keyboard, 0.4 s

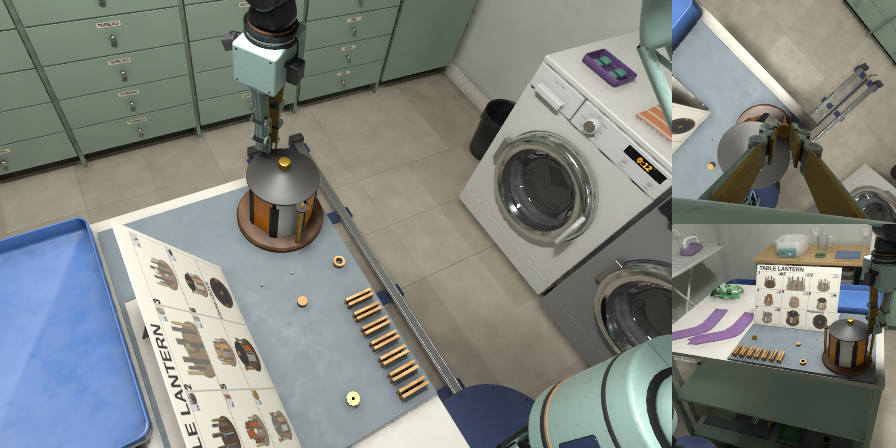R -44 680 674, 0 100 0, 40 0 92, 22. Camera 1686, 12 82 56, 99 -15 0

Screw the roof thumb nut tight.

> r1 q17 z15
